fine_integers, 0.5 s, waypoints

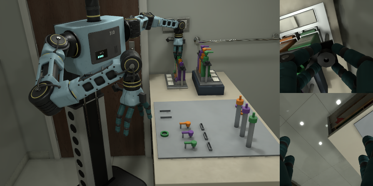R 470 -230 247, 0 0 -100, 0 100 0, 112, tips 19 -66 131, 19 66 131, -19 66 131, -19 -66 131. L 41 777 157, 0 -2 -100, -37 93 -2, 15, tips 18 16 131, 19 -16 131, -19 -16 131, -19 17 131. Base. Camera 983 -803 720, -58 69 -43, 78 63 -4
47035,-23046,24730,-1,-31398,19,11170,1857,-6586,13115,1857,6571,13121,-1857,6571,13121,-1857,-6571,13121,4085,77676,15723,5843,-30834,353,1521,1826,1587,13115,1857,-1554,13132,-1857,-1600,13092,-1857,1671,13117,0,0,0

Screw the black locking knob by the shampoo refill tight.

47052,-23070,24719,0,-31397,-3,11170,1857,-6583,13117,1857,6567,13123,-1857,6567,13123,-1857,-6567,13123,4017,77616,16509,9844,-29836,303,1404,1833,1536,13108,1857,-1522,13115,-1857,-1545,13086,-1857,1556,13126,2,2,1
